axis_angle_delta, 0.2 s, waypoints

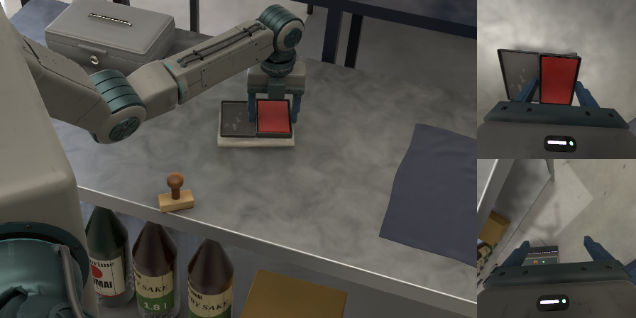R 724 -240 35, 0 0 -100, 0 -100 0, 110. L 654 473 35, 0 0 -100, 90 -43 0, 75. Camera 86 -509 975, 33 65 -69, 91 -42 3

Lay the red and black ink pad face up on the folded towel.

right position: 0.0 0.0 0.0; rotation: 0.67 -0.74 0.04 0.1
left position: 0.1 -0.3 -0.7; gripper: 6.2
